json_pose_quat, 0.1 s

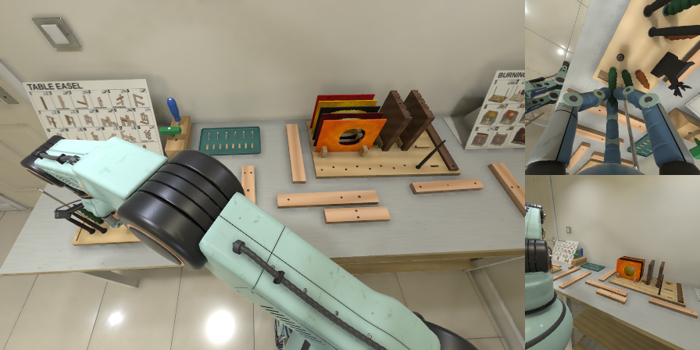R 276 601 151, 1 -2 -100, 100 9 1, 6, tips 0 -11 146, 9 5 146, -10 5 146. Base. Camera 40 213 742, 54 3 -84, 5 -100 0
{"arm": {"position": [0.276, 0.601, 0.151], "rotation": [0.010, 0.673, 0.739, -0.002], "gripper": 0.006, "thumb": [0.000, -0.011, 0.146], "index": [0.009, 0.005, 0.146], "middle": [-0.010, 0.005, 0.146]}, "base": [0.000, 0.000, 0.000]}

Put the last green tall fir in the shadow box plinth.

{"arm": {"position": [0.276, 0.601, 0.148], "gripper": 0.000, "thumb": [0.000, 0.003, 0.137], "index": [-0.009, -0.004, 0.134], "middle": [0.009, -0.004, 0.133]}}
